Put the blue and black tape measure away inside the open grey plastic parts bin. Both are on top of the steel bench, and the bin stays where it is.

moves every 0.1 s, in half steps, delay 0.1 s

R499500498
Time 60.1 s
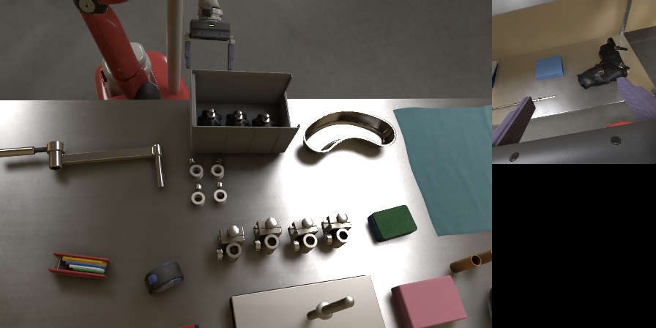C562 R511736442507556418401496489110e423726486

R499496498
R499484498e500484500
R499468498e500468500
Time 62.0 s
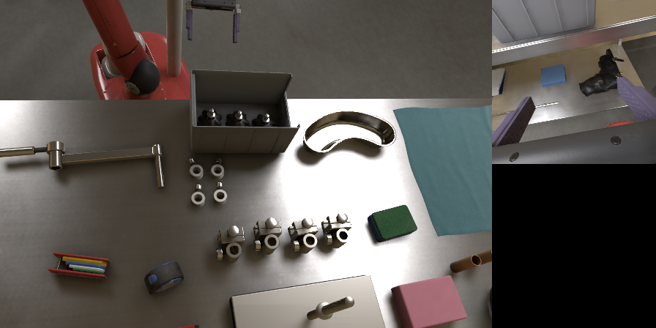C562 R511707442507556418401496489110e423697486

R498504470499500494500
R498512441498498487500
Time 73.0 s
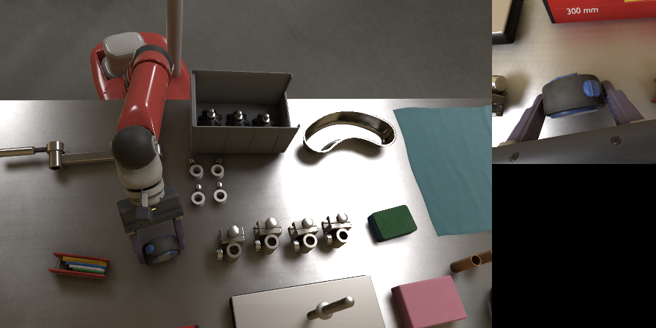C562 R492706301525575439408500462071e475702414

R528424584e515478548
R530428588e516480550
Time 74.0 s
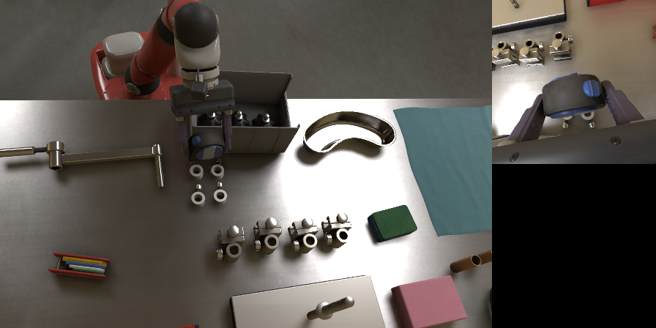C562 R511676345516577438403500475071e488694440

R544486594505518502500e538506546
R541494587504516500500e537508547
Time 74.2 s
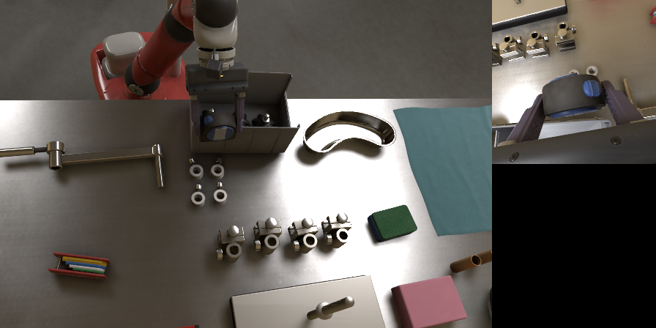C562 R516674355511578438402500482071e492695445

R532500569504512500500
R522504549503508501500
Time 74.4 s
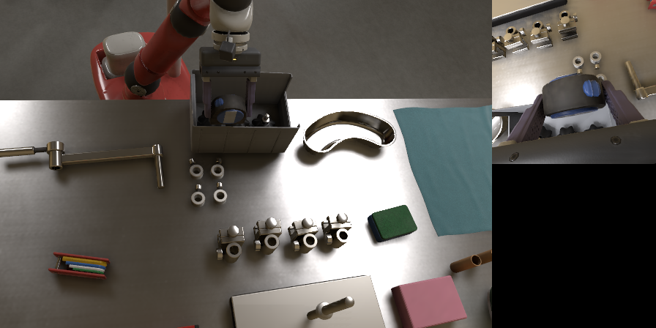C562 R521673366507579439401500489071e497696452

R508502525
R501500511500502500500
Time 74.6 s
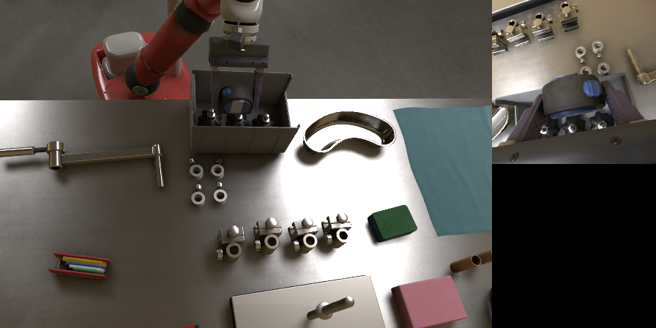C562 R523674370505580440400500491071e498696454

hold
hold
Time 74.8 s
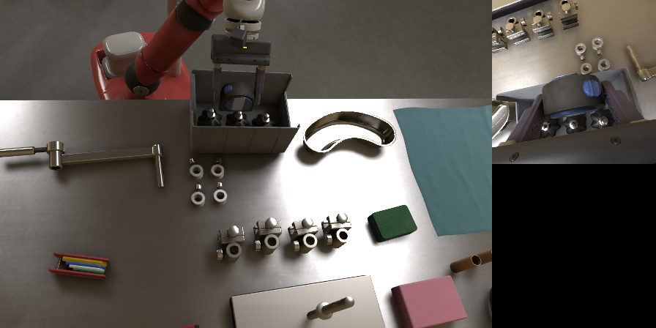C562 R523674371505580440400500491071e498696454

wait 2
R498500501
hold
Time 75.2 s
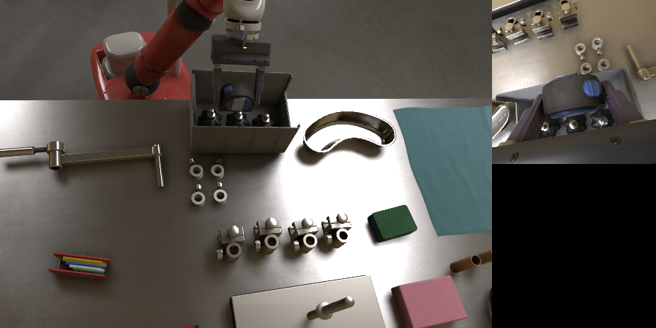C562 R523674371505580440400500492071e498696454

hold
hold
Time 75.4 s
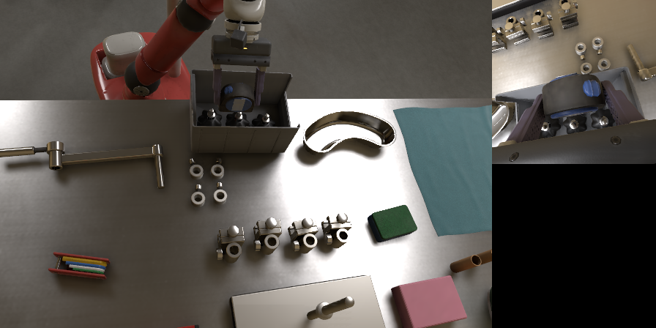C562 R524674371505580440400500492071e498696455

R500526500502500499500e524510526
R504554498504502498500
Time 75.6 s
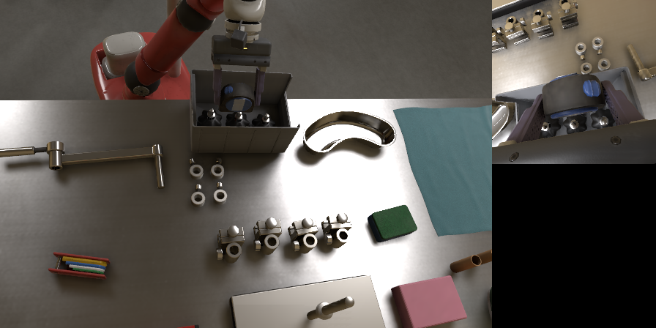C562 R523674371505580440400500492071e498696455

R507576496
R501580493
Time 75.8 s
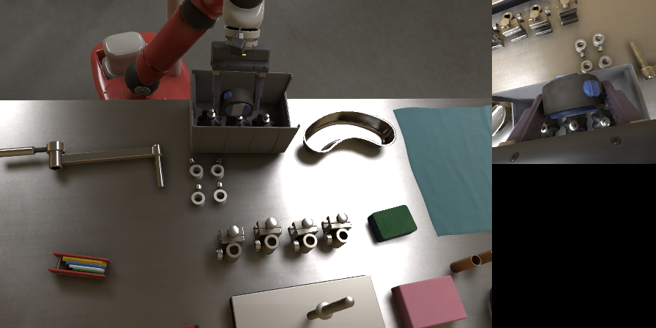C562 R524680370505581441400501492071e502697459

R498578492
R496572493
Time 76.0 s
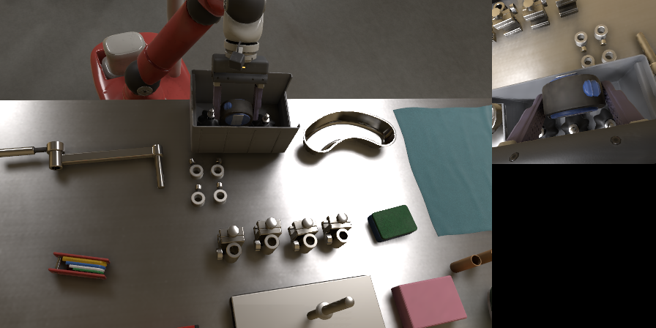C562 R525688369505581441400501492071e505699466

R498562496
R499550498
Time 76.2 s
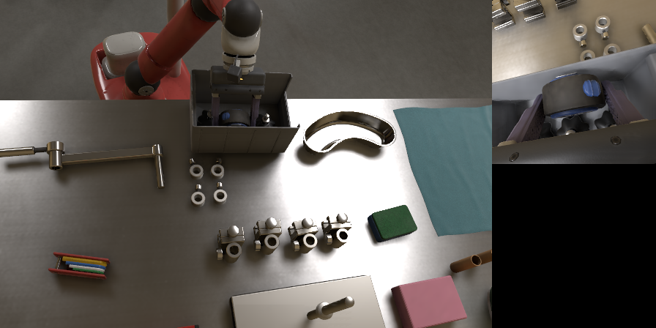C562 R525698368505581441400501492071e509702473

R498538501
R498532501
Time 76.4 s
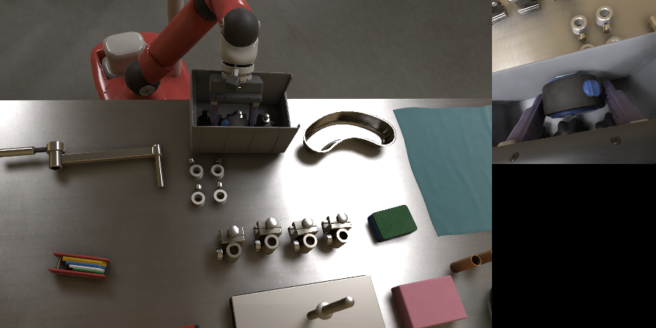C562 R525702368505581441400501492071e510702474

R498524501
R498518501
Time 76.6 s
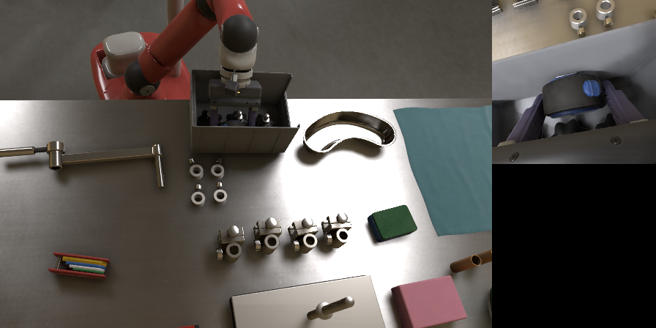C562 R525705368505581441400501492071e511703476

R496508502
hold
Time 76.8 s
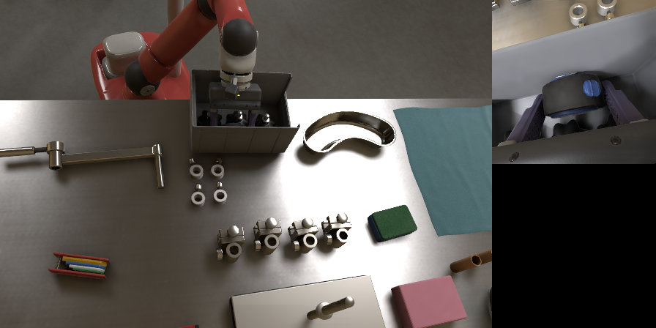C562 R525708368505581441400501492071e511704477

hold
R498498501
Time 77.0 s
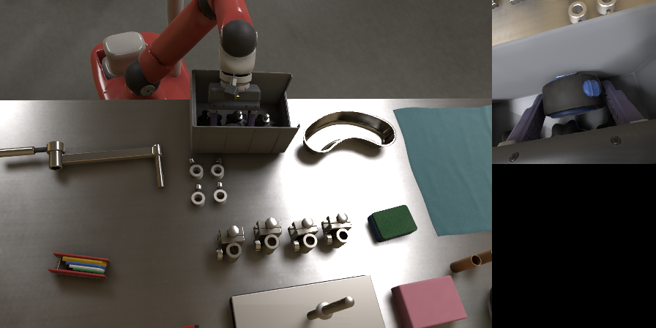C562 R525708368505581441400500492071e511704477

R498500501501500502519
hold
R498498501500500500500
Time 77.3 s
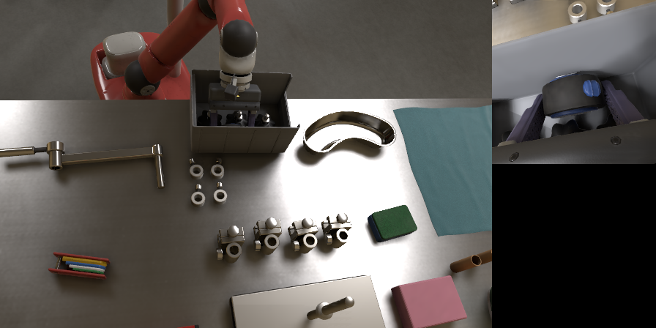C562 R525708368504581441400500492077e512704477

hold
R496496502
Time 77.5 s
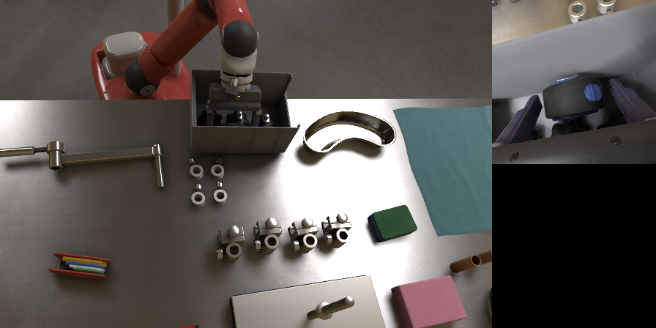C562 R525708368504581441400500492090e512704477

R497486504
R496470506
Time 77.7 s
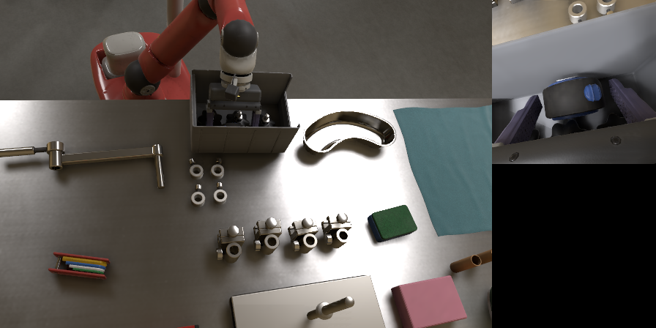C562 R525708368504581441400500492090e511704477

R496448511
R496430515
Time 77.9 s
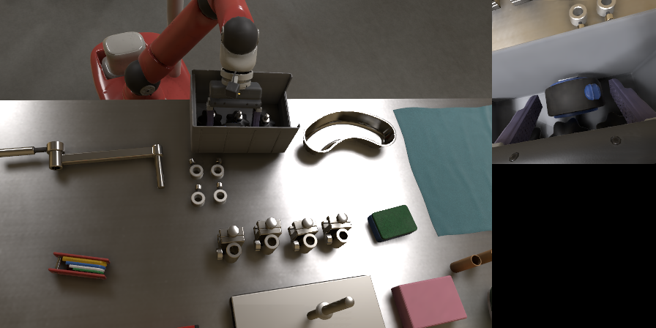C562 R525704369504581441400500493090e510703475

R498412519
R496402520
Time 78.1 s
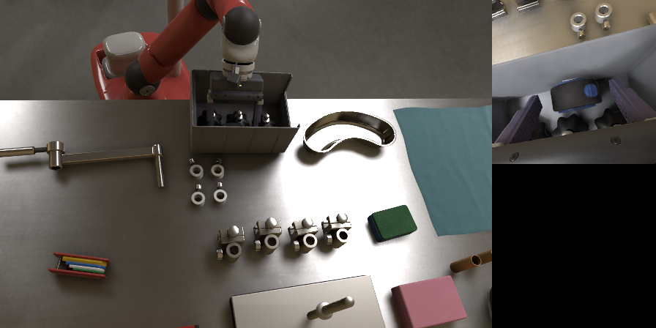C562 R525696371504581441400500493090e508701471

R495404521
R495414518
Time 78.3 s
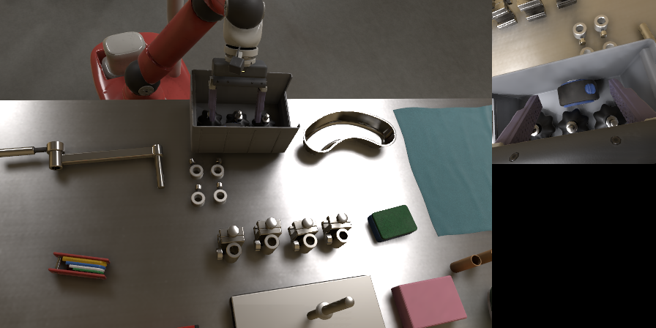C562 R525686373504581441400500493090e505699466

R496434515
R496454511
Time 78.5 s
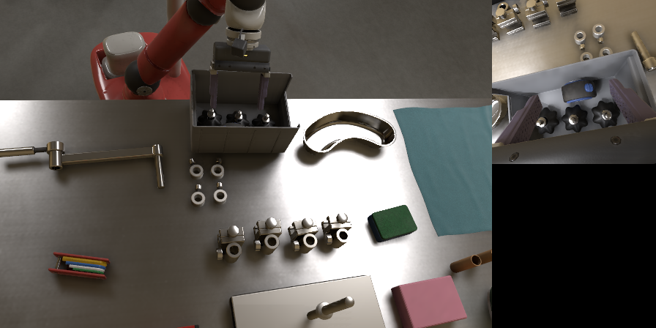C562 R525680374504581441400500493090e504698462

R496476506
hold
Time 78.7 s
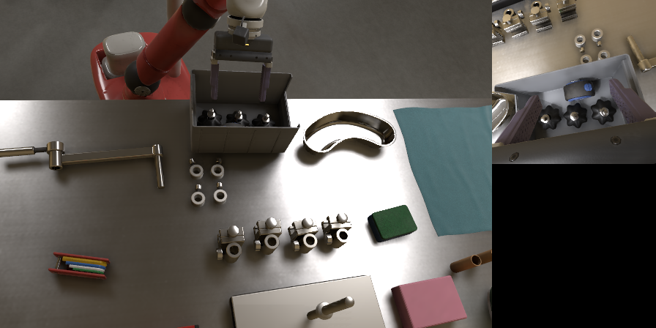C562 R524675375504581441400500493090e501697457

R498498501
hold
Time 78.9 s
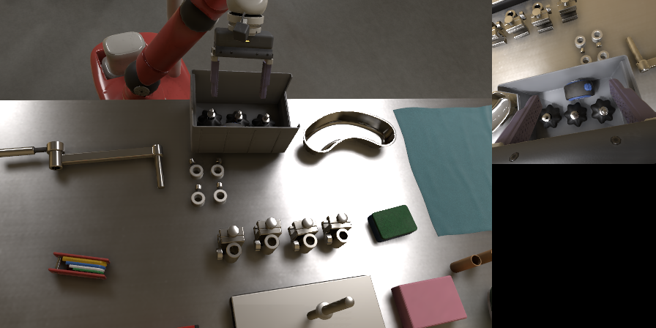C562 R524674375504581441400500493090e501697456

hold
hold
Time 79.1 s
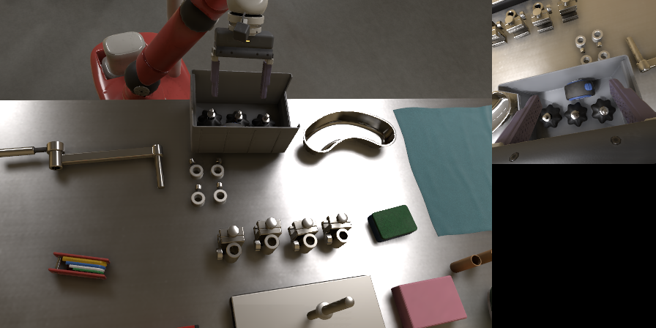C562 R524674375504581441400500492090e501697456

hold
hold
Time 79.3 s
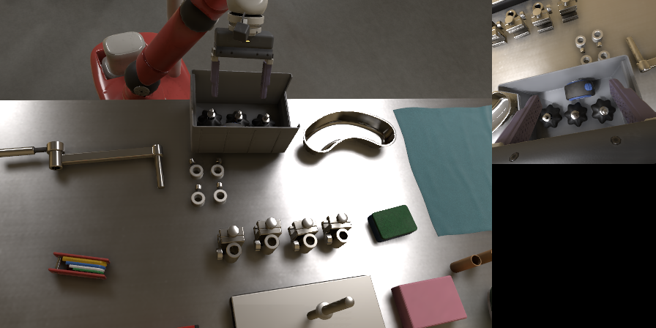C562 R524674375504581441400500492090e501697456

hold
hold
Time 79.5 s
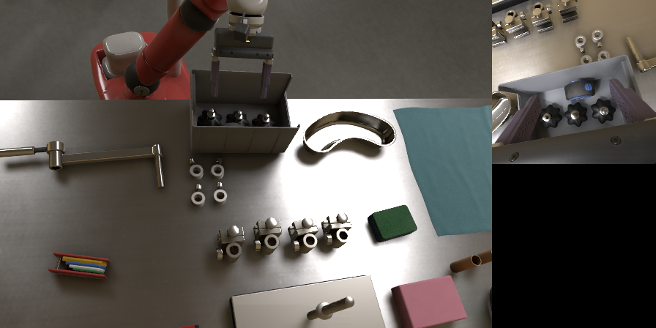C562 R524674375504581441400500492090e501697456

done
